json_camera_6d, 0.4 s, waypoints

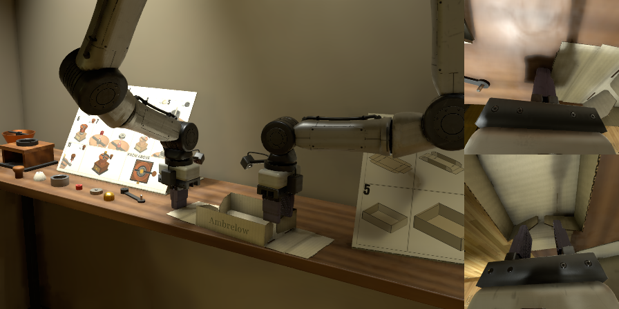R 100 128 1099, -3 97 24, 60 -18 78, 41. L -134 121 1278, -2 97 24, 80 16 -58, 0. Base. Camera 440, 2 -97 -24
{"right": {"position": [0.100, 0.128, 1.099], "rotation": [-0.800, -0.167, 0.577, 0.600, -0.181, 0.779], "gripper": 0.041}, "left": {"position": [-0.134, 0.121, 1.278], "rotation": [0.599, -0.181, 0.780, 0.801, 0.163, -0.577], "gripper": 0.000}, "base": [0.000, 0.000, 0.000]}

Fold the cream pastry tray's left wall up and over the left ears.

{"right": {"position": [0.102, 0.132, 1.099], "rotation": [-0.800, -0.163, 0.578, 0.600, -0.182, 0.779], "gripper": 0.042}, "left": {"position": [-0.125, 0.127, 1.272], "rotation": [0.599, -0.184, 0.780, 0.801, 0.161, -0.577], "gripper": 0.000}, "base": [0.000, 0.000, 0.000]}
